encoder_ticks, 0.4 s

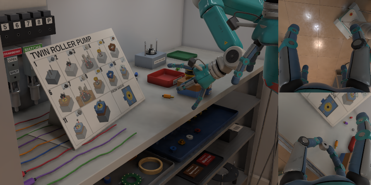R joints 112 21 -107 107 69 -98 -122, 470 -114 99, 63 -52 -58, -64 -77 0, 16, tips 0 -16 122, 83 0 118, 0 14 122, -83 0 118. L joints 88 69 -50 105 -72 112 -30, 418 280 265, 0 0 -100, 0 -100 0, 126, tips 0 73 123, 73 0 123, 0 -73 123, -73 0 123. Torso joints 408. Base. Camera 809 845 484, -18 -91 -37, -98 19 1
3318,2292,829,3270,2835,928,662,16,0,-16,122,83,0,118,0,14,122,-83,0,118,3045,2833,1484,3239,1231,3320,1709,126,0,73,123,73,0,123,0,-73,123,-73,0,123,408,0,0,2048

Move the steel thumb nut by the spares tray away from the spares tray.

3311,2290,824,3269,2829,930,666,1,0,-13,121,82,0,118,0,9,120,-83,0,118,3045,2833,1484,3238,1231,3320,1709,126,0,73,123,73,0,123,0,-73,123,-73,0,123,408,0,0,2048
